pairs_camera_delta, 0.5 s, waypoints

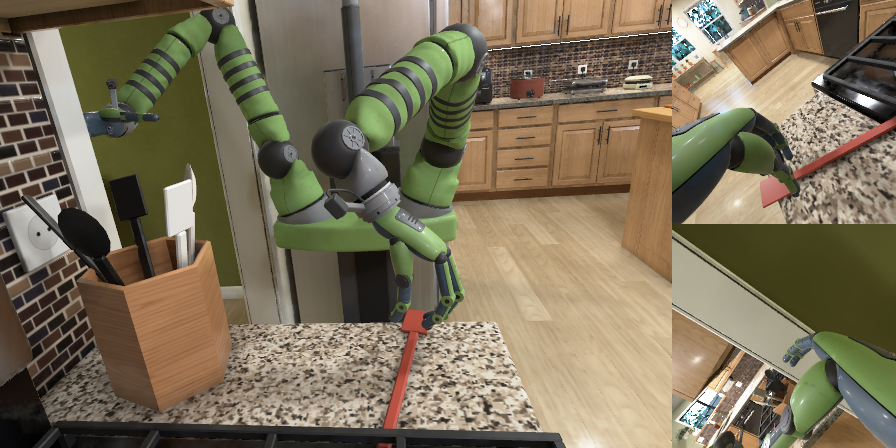R -419 -196 804, 79 18 -58, -61 34 -72, 118, tips 15 -28 141, 23 110 144, 6 110 144. L 106 127 582, 2 94 33, -94 -9 32, 30, tips 15 -18 147, 23 -64 144, 6 -64 143. Camera 370, -9 -94 -34

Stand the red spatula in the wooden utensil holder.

R: position x=+0 y=+0 z=+0 rotation rx=-0.1 ry=+0.0 rz=+0.0 | L: position x=+0 y=+9 z=+4 rotation rx=+1.6 ry=-0.2 rz=-0.8 grip=+1 thumb thumb_x=+0 thumb_y=+0 thumb_z=+0 index index_x=+0 index_y=-1 index_z=+0 middle middle_x=+0 middle_y=+0 middle_z=+0
